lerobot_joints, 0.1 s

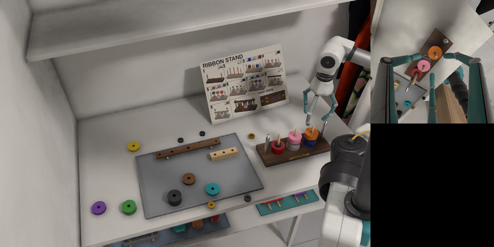R joints 84 129 -62 122 -74 99 37, 196 -512 181, 1 -1 -100, -75 66 -1, 69, tips 0 -41 199, 36 21 199, -35 20 199. Torso joints 253. Base. Camera 167 563 1133, 36 -62 -70, -89 -45 -7
{"j1.pos": 84.0, "j2.pos": 129.5, "j3.pos": -62.5, "j4.pos": 122.4, "j5.pos": -74.2, "j6.pos": 99.3, "j7.pos": 37.5, "grip.pos": 39, "thumb_x.pos": 0.0, "thumb_y.pos": -40.9, "thumb_z.pos": 199.0, "index_x.pos": 35.5, "index_y.pos": 20.8, "index_z.pos": 199.2, "middle_x.pos": -34.9, "middle_y.pos": 20.0, "middle_z.pos": 198.9, "t1.pos": 253.5, "forward.pos": 0.0, "left.pos": 0.0, "turn_left.pos": 0.0}

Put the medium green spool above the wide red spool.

{"j1.pos": 74.5, "j2.pos": 120.9, "j3.pos": -53.4, "j4.pos": 119.9, "j5.pos": -71.8, "j6.pos": 98.4, "j7.pos": 39.4, "grip.pos": 40, "thumb_x.pos": 0.0, "thumb_y.pos": -40.3, "thumb_z.pos": 199.0, "index_x.pos": 35.8, "index_y.pos": 21.0, "index_z.pos": 199.2, "middle_x.pos": -35.2, "middle_y.pos": 20.1, "middle_z.pos": 199.0, "t1.pos": 252.9, "forward.pos": -0.1, "left.pos": 0.1, "turn_left.pos": 0.0}
